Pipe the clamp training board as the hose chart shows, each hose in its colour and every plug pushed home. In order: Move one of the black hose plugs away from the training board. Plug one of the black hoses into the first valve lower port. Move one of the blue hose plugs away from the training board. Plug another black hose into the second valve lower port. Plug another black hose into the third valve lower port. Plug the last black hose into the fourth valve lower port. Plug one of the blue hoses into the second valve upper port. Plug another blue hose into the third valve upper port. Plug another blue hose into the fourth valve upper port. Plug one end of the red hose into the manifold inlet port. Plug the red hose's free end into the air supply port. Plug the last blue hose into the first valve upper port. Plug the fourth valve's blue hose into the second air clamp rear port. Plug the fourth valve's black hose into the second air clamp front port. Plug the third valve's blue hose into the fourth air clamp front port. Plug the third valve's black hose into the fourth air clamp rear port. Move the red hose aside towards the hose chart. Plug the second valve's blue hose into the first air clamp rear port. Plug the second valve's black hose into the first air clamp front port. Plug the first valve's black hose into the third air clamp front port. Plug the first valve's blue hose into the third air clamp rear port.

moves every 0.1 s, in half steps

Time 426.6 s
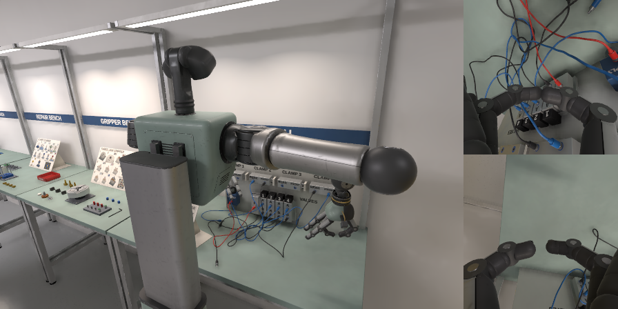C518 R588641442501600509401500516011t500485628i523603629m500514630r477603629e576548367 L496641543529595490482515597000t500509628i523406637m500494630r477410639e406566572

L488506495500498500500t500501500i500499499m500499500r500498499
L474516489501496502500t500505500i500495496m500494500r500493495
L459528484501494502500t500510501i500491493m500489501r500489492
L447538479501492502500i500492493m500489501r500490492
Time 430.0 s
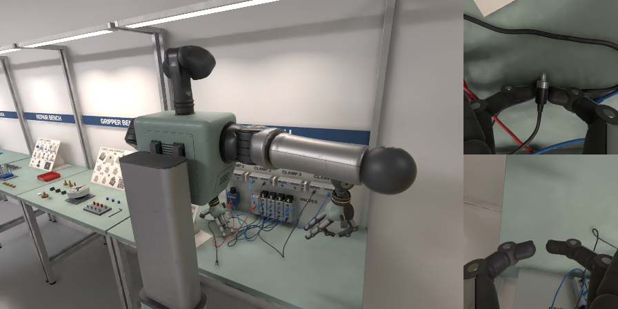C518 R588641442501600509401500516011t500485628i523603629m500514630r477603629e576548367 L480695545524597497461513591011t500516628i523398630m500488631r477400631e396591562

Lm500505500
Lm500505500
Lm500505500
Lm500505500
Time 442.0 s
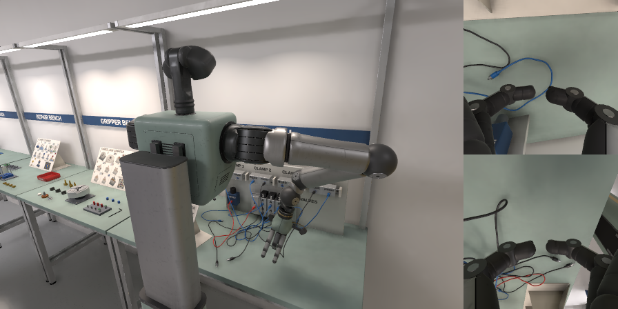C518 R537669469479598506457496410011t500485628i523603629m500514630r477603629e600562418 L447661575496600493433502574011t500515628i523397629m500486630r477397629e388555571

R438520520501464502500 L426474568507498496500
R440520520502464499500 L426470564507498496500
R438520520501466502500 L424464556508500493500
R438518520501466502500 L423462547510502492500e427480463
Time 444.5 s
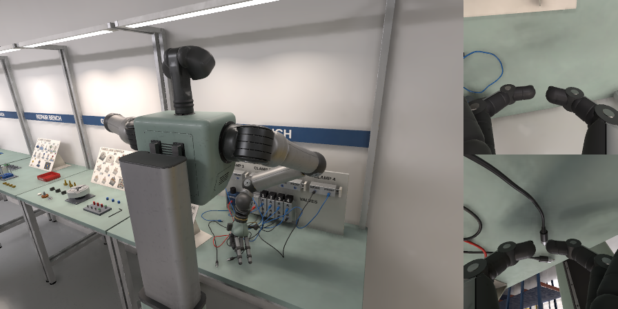C518 R496687486478596485539494408011t500485628i523603629m500514630r477603629e576586480 L417646595506600506434500575011t500515628i523397629m500486630r477397629e355548553

R498508492
R495520487502502499500
R494530485
R495532487500502500500
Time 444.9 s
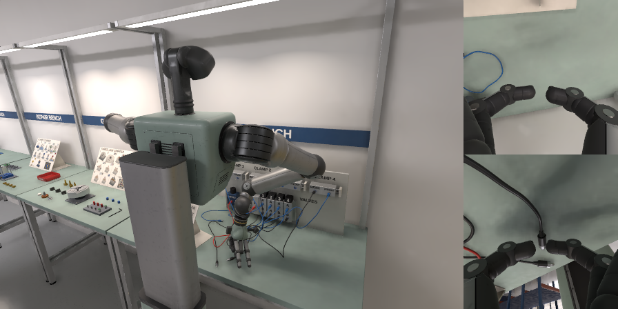C518 R495690484478597485538495408011t500485628i523603629m500514630r477603629e575589479 L417646595506600506434500575011t500515628i523397629m500486630r477397629e355548553

R498528492
R500522496
R501516497
R501512497
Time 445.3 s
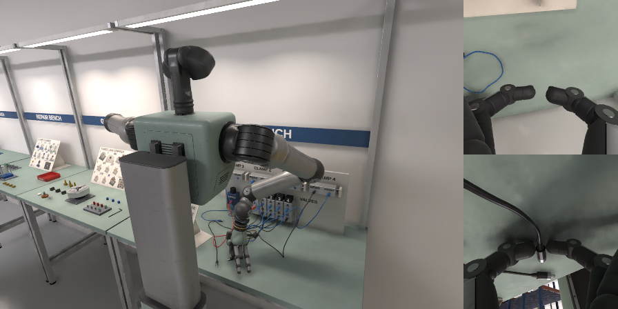C518 R495697483478596485538494407011t500485628i523603629m500514630r477603629e574592478 L417646595506600506434500575011t500515628i523397629m500486630r477397629e355548553

Rt500500501
R502506495t500499502
Rt500501502m500497501
Rt500503502m500496501
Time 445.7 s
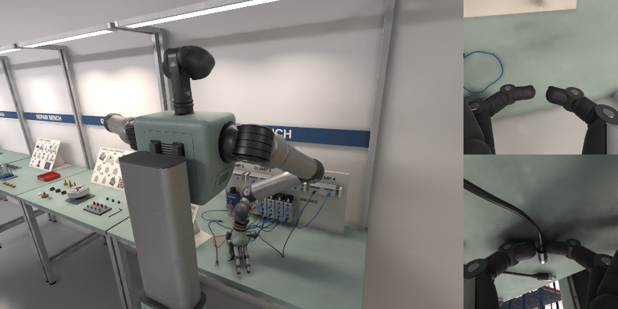C518 R494697484478596486537495407008t500486627i523603629m500512630r477603629e574592478 L417646595506600506434500575011t500515628i523397629m500486630r477397629e355548553

Rm500496501
Rt500503502m500496501
Rt500498501m500500501
Rt500503499i500498501m500493496r500497502
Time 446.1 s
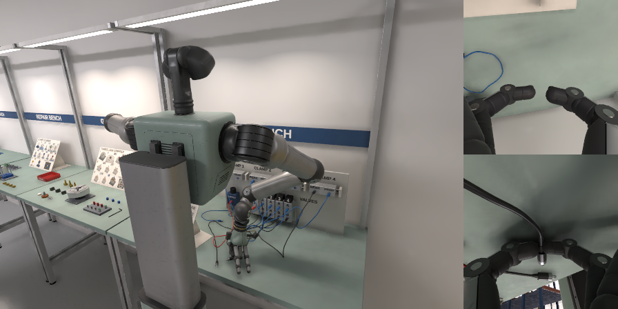C518 R494697484478596486538495407003t500488628i523603629m500509630r477603629e574592478 L417646595506600506434500575011t500515628i523397629m500486630r477397629e355548553

Rt500507496i500496504m500486491r500494505
Rt500511494i500493506m500482488r500494505
Ri500491507m500485490r500494505
Rt500509496i500492507m500486492r500494505
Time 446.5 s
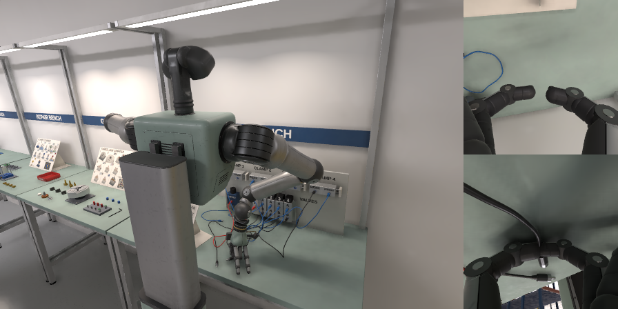C518 R495697483479596485538494408000t500492626i523600631m500503627r477596635e573593478 L417646595506600506434500575011t500515628i523397629m500486630r477397629e355548553

R501502497r500493505
Ri500493505r500493504
Rt500509496m500485491r500493504
R501496497t500510495m500485490r500493504
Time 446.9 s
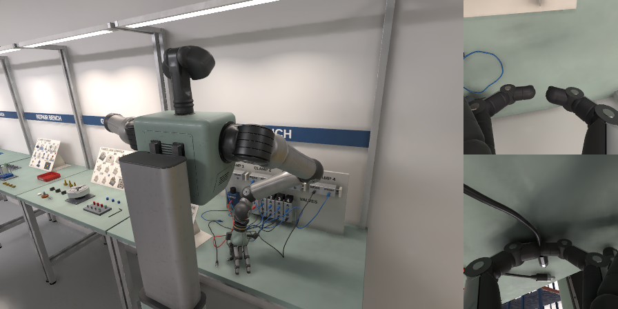C518 R495697483479596485537493408000t500492627i523599632m500504628r477587640e573593479 L417646594506600506434500575011t500515628i523397629m500486630r477397629e355548553

R501484497r500493504
R499468503501504502500i500494505m500484489r500493504
R500456509501508502500t500509495i500493504m500486491
R502452520500516500500t500505498i500493504m500491495r500496502e512470509
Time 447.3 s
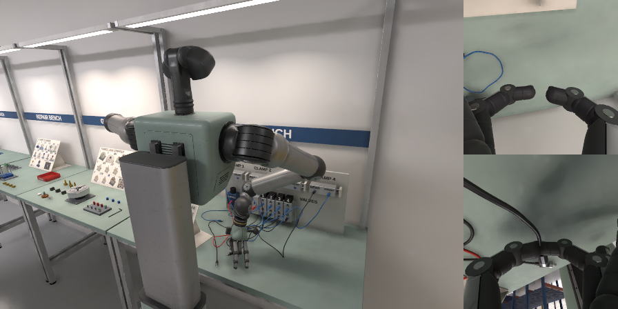C518 R495690485477596486533494406000t500492627i523591638m500504629r477580644e575590479 L417646595506600506434500575011t500515628i523397629m500486630r477397629e355548553

R501454531497528499500t500504499i500493504m500493497
R501456538497534499500i500493504
R500460541496536500500t500505497i500493504m500492495
R501466538496534500500t500505497i500493503m500492495r500499500
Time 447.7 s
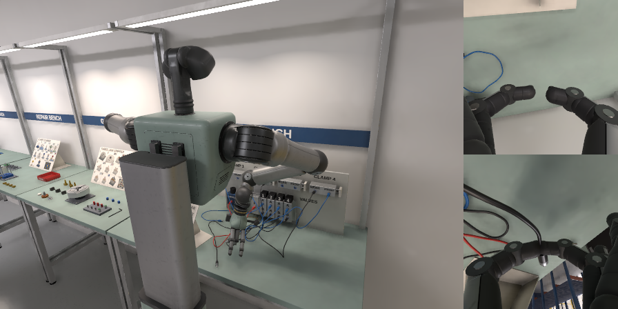C518 R495680494475596490508491401000t500492628i523583643m500504630r477578645e577584480 L417646595506600506434500575011t500515628i523397629m500486630r477397629e355548553

R502468540497534499500i500494503m500491495
R502468540496534500500m500492496
R501470538496534500500t500506497m500490494
R500470537496536500500t500505497i500498501m500492495
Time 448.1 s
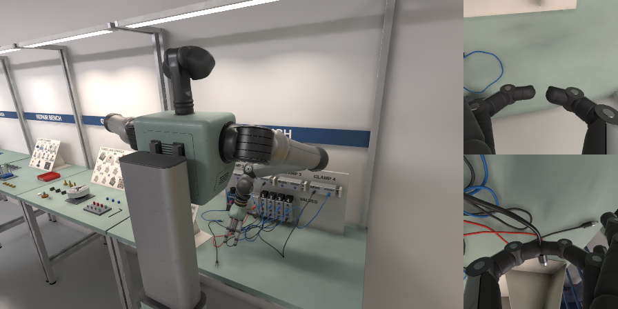C518 R495674503472596493482488402000t500492628i523578645m500504630r477577645e578582481 L417646595506600506434500575011t500515628i523397629m500486630r477397629e355548553

R500472537496536500500m500491495
R501472536494534501500m500492495
R501472534495534503500
R501472531495534503500
